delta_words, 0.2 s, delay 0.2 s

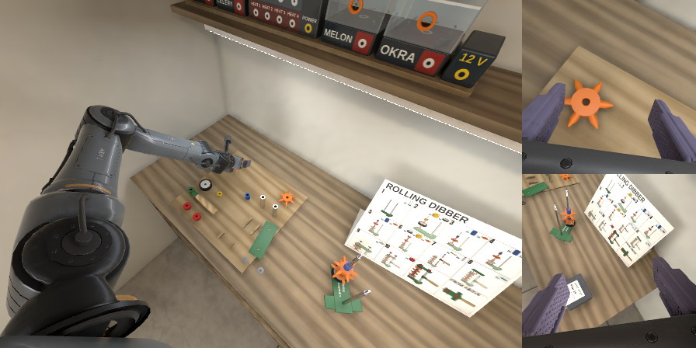R 535 285 -210, -9 69 72, 85 -32 42, 94. L -105 752 659, 24 71 66, 94 0 -34, 94. Base. Camera 838, 0 79 61, 100 0 0

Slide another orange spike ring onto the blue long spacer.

R right 0 L left 18 down 27 away 26 ccw 4 B500500500
